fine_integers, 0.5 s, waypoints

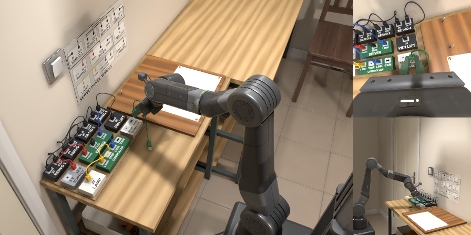R 606 -177 95, 62 4 -78, -7 -99 -11, 14. Base. Camera 99 615 1045, 27 -63 -72, -91 -40 1
60568,-17738,9465,-28898,1589,-10071,1387,0,0,0

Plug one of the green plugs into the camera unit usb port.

62169,-17645,6975,-29425,-48,-10757,0,2,-1,-1
